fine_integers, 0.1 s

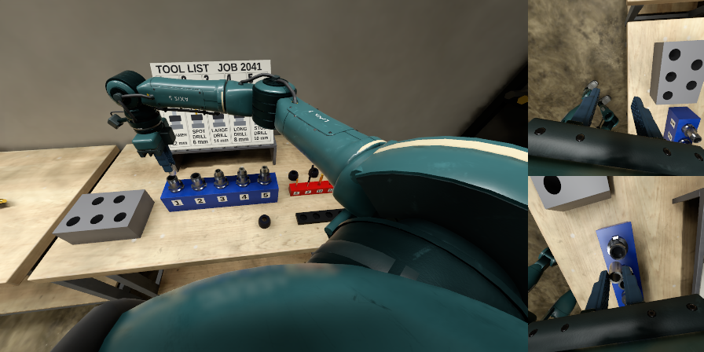R 564 -86 992, -1 0 -100, 83 -56 -1, 21. L 493 266 1052, 0 0 -100, 64 -77 0, 50. Base. Head -40 46. Camera 91 -52 1339, 53 -45 -72, -64 -76 0
56442,-8640,99232,-27744,-14683,135,2093,49302,26637,105167,-29506,-10739,-26,4985,0,0,0,-7005,7983

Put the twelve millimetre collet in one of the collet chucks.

57913,-7442,98530,-27733,-14717,-2,0,49285,26621,105182,-29521,-10746,-47,4985,-1,-1,3,-6994,7984
